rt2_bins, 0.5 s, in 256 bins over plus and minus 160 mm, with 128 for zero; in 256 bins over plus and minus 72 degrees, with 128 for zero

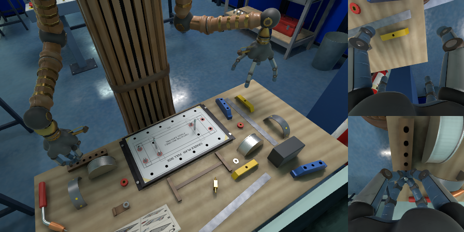R 218 -471 63, 0 0 -100, 71 -71 0, 6, tips 0 -13 178, 13 0 179, 0 13 178, -13 0 179. L 283 520 175, 0 0 -100, -87 -50 0, 195, tips 0 110 179, 110 0 179, 0 -110 179, -110 0 179. Base. Camera 839 -232 813, -60 28 -75, 48 87 -6

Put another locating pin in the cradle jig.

0 128 214 145 128 128 148 255 128 130 127 126 128 127 128 126 127 130 128 127 128 128 128 128 128 128 0 128 128 128 128 128 128 128 128 128 128 128 128 128 128 128
